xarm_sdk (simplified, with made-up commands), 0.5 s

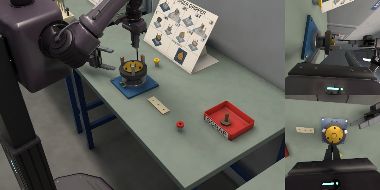R 479 -51 213, 0 0 -100, 3 100 0, 4. L 425 69 107, 34 -94 0, 0 0 100, 86. Base. Camera -347 -1036 963, 51 59 -63, 73 -68 -4
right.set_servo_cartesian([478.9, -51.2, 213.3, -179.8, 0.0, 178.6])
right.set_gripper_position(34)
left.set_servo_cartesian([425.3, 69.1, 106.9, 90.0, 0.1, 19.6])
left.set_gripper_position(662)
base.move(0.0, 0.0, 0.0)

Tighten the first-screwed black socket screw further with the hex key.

right.set_servo_cartesian([474.1, -79.2, 218.6, -180.0, -0.2, 241.4])
right.set_gripper_position(0)
left.set_servo_cartesian([425.4, 69.1, 106.8, 90.1, 0.0, 19.6])
